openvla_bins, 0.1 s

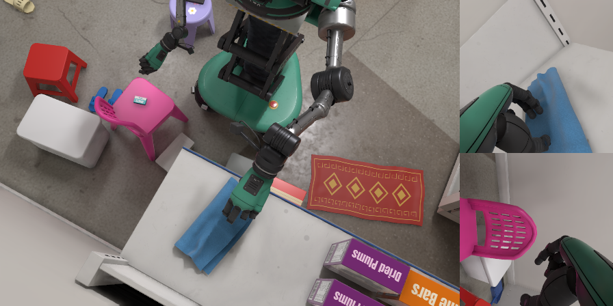R -362 -374 1779, -78 0 62, -22 94 -27, 34, tips 15 13 125, 15 80 126, 7 43 74, -10 40 66, -21 39 60. L 15 131 1033, -16 49 86, 52 -70 49, 33, tips 16 -22 125, 24 -70 126, 6 -70 125, -10 -40 66, -21 -39 60. Camera 2189, 2 -28 -96

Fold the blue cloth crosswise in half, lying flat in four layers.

128 128 128 128 128 128 90 128 128 128 128 128 128 128 128 128 128 128 128 128 128 128 131 125 127 134 134 130 91 128 128 128 128 128 128 128 128 128 128 128 128 128 128 128
